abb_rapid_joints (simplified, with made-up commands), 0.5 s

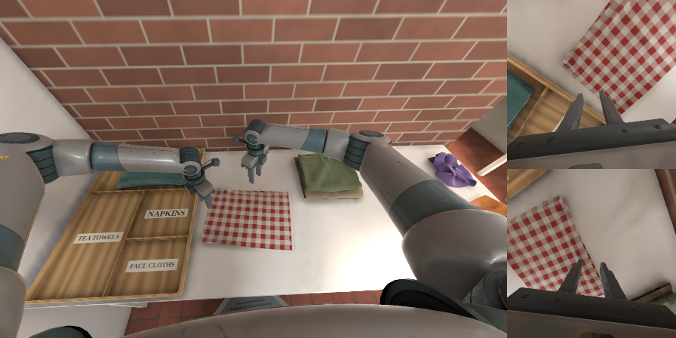R joints 67 21 -86 84 69 -84 16, 628 -73 909, -1 0 -100, 74 -67 -1, 42. L joints 79 32 -111 107 72 -68 30, 532 147 896, 0 0 -100, -76 -65 0, 39. Torso joints 861. Base. Head -7 51. Camera 133 -9 1581, 63 -7 -78, -11 -99 0
T_ROB_R: MoveAbsJ [67.2,20.7,-86.1,84.3,69.3,-83.7,16.1], v10, fine, tool0;
T_ROB_R: g_MoveTo 42.0;
T_ROB_L: MoveAbsJ [79.3,32.4,-111.0,106.7,72.1,-67.5,30.3], v10, fine, tool0;
T_ROB_L: g_MoveTo 39.0;
Set_torso [861.0];
Set_base [0.0,0.0,0.0];
Set_head [-6.5,50.6];

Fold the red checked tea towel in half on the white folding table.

T_ROB_R: MoveAbsJ [69.2,16.8,-88.9,81.3,70.9,-82.2,-6.3], v60, fine, tool0;
T_ROB_R: g_MoveTo 39.3;
T_ROB_L: MoveAbsJ [78.2,34.2,-110.4,110.5,69.8,-68.8,41.0], v40, fine, tool0;
T_ROB_L: g_MoveTo 35.2;
Set_base [0.2,0.0,0.0];
